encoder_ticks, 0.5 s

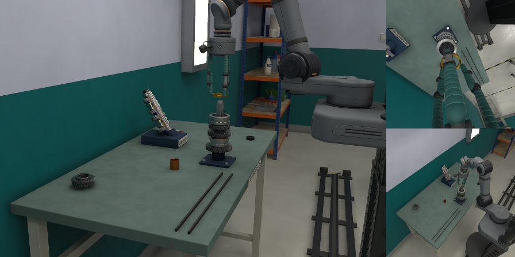R joints -3 25 13 108 -19 70 38, 509 -115 288, 0 0 -100, -98 -18 0, 56. Torso joints 804. Base. Camera 116 1285 516, 32 -91 -25, -94 -34 2
2019,2335,2195,3276,1832,2840,2477,56,804,0,0,2048

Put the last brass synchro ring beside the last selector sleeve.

2030,2345,2219,3287,1845,2794,2473,46,804,0,0,2048
